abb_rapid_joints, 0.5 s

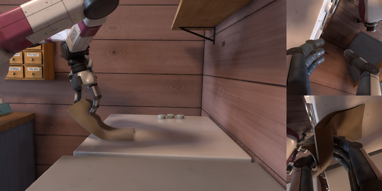R joints 138 34 59 128 -86 -78 132, 477 -179 105, 22 -22 -95, 67 -68 31, 4, tips 0 -21 144, 23 -2 145, 0 1 146, -23 -2 145. L joints 126 21 78 92 112 87 -132, 554 52 172, 0 0 -100, -94 35 0, 44, tips 0 32 145, 23 -30 146, 0 -30 146, -23 -31 146. Torso joints 154. Camera 47 -947 262, 66 74 -12, 75 -66 2
T_ROB_R: MoveAbsJ [138.1,34.3,58.8,128.1,-85.9,-77.7,131.7], vmax, fine, tool0;
T_ROB_R: g_MoveTo 4.0;
T_ROB_R: Set_thumb [0.0,-21.0,143.8];
T_ROB_R: Set_index [23.0,-2.4,145.1];
T_ROB_R: Set_middle [0.0,0.7,146.0];
T_ROB_R: Set_ring [-23.0,-1.8,145.0];
T_ROB_L: MoveAbsJ [126.0,20.7,78.2,91.7,112.2,86.8,-132.4], vmax, fine, tool0;
T_ROB_L: g_MoveTo 44.4;
T_ROB_L: Set_thumb [0.0,32.2,144.9];
T_ROB_L: Set_index [23.0,-30.3,146.3];
T_ROB_L: Set_middle [0.0,-30.0,146.3];
T_ROB_L: Set_ring [-23.0,-30.6,146.4];
Set_torso [153.7];

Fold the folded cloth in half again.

T_ROB_R: MoveAbsJ [138.6,36.5,59.6,126.6,-82.7,-77.4,127.6], vmax, fine, tool0;
T_ROB_R: g_MoveTo 0.0;
T_ROB_R: Set_thumb [0.0,0.1,134.4];
T_ROB_R: Set_index [23.0,-11.9,140.3];
T_ROB_R: Set_middle [0.0,-12.0,140.3];
T_ROB_R: Set_ring [-23.0,-11.2,139.8];
T_ROB_L: g_MoveTo 45.3;
T_ROB_L: Set_thumb [0.0,33.2,144.7];
T_ROB_L: Set_index [23.0,-30.4,146.2];
T_ROB_L: Set_middle [0.0,-30.1,146.2];
T_ROB_L: Set_ring [-23.0,-30.3,146.0];
